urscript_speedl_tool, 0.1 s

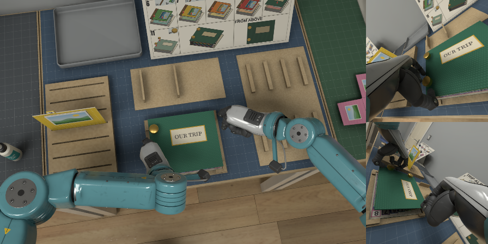R 109 898 268, -33 94 9, -80 -33 51, 0, tips 21 44 80, 18 46 124, 6 43 74. L -67 936 179, 0 100 0, 52 0 -86, 27, tips 16 -18 107, 16 -76 108, 6 -44 73. Base. Camera 979, 0 95 30, 100 0 0

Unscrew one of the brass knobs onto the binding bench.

speedl(in_tool([0.000, 0.000, 0.000, 0.00, 0.00, 0.00]), a=5) # right
rq_move(255) # right
set_thumb([0.000, 0.000, 0.000]) # right
set_index([0.000, 0.000, 0.000]) # right
set_middle([0.000, 0.000, 0.000]) # right
speedl(in_tool([0.002, -0.005, 0.001, 0.00, 0.00, 0.91]), a=5) # left
rq_move(182) # left
set_thumb([0.000, 0.000, 0.000]) # left
set_index([0.000, 0.000, 0.000]) # left
set_middle([0.000, 0.000, 0.000]) # left
set_base([0.000, 0.000, 0.00])
